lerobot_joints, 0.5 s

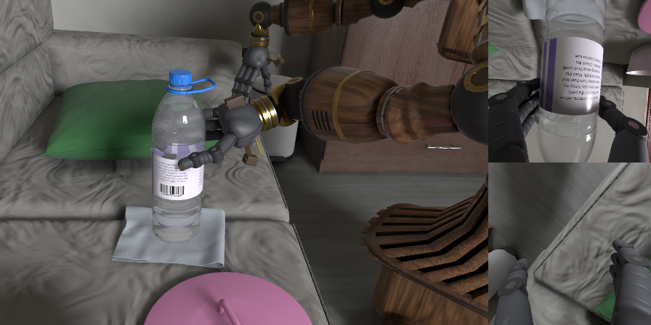R joints 55 -22 24 -12 -81 -70, 672 18 99, 0 0 -100, 0 100 0, 126, tips 0 -75 145, 23 74 147, 0 74 147, -23 74 147. L joints -32 52 117 -29 -78 10, 399 609 192, 47 81 -35, -86 50 0, 78, tips 0 48 145, 23 -49 147, 0 -47 147, -23 -46 147. Torso joints 489. Camera -64 1067 514, 52 -72 -46, -78 -61 9
{"right_j1.pos": 55.1, "right_j2.pos": -21.8, "right_j3.pos": 23.8, "right_j4.pos": -12.4, "right_j5.pos": -81.1, "right_j6.pos": -69.9, "right_grip.pos": 100, "right_thumb_x.pos": 0.0, "right_thumb_y.pos": -75.3, "right_thumb_z.pos": 145.1, "right_index_x.pos": 23.0, "right_index_y.pos": 73.6, "right_index_z.pos": 146.7, "right_middle_x.pos": 0.0, "right_middle_y.pos": 73.6, "right_middle_z.pos": 146.7, "right_ring_x.pos": -23.0, "right_ring_y.pos": 73.6, "right_ring_z.pos": 146.7, "left_j1.pos": -32.5, "left_j2.pos": 52.0, "left_j3.pos": 117.1, "left_j4.pos": -28.8, "left_j5.pos": -77.5, "left_j6.pos": 10.4, "left_grip.pos": 62, "left_thumb_x.pos": 0.0, "left_thumb_y.pos": 48.3, "left_thumb_z.pos": 144.8, "left_index_x.pos": 23.0, "left_index_y.pos": -48.7, "left_index_z.pos": 146.6, "left_middle_x.pos": 0.0, "left_middle_y.pos": -47.1, "left_middle_z.pos": 146.6, "left_ring_x.pos": -23.0, "left_ring_y.pos": -45.6, "left_ring_z.pos": 146.7, "t1.pos": 488.7}

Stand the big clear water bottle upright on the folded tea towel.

{"right_j1.pos": 54.5, "right_j2.pos": -21.8, "right_j3.pos": 25.0, "right_j4.pos": -12.5, "right_j5.pos": -81.6, "right_j6.pos": -70.1, "right_grip.pos": 100, "right_thumb_x.pos": 0.0, "right_thumb_y.pos": -75.3, "right_thumb_z.pos": 145.1, "right_index_x.pos": 23.0, "right_index_y.pos": 73.6, "right_index_z.pos": 146.8, "right_middle_x.pos": 0.0, "right_middle_y.pos": 73.6, "right_middle_z.pos": 146.8, "right_ring_x.pos": -23.0, "right_ring_y.pos": 73.6, "right_ring_z.pos": 146.8, "left_j1.pos": -32.0, "left_j2.pos": 49.5, "left_j3.pos": 116.1, "left_j4.pos": -30.8, "left_j5.pos": -76.2, "left_j6.pos": 9.5, "left_grip.pos": 50, "left_thumb_x.pos": 0.0, "left_thumb_y.pos": 18.1, "left_thumb_z.pos": 140.1, "left_index_x.pos": 23.0, "left_index_y.pos": -32.8, "left_index_z.pos": 145.7, "left_middle_x.pos": 0.0, "left_middle_y.pos": -30.0, "left_middle_z.pos": 145.7, "left_ring_x.pos": -23.0, "left_ring_y.pos": -29.5, "left_ring_z.pos": 145.6, "t1.pos": 489.2}
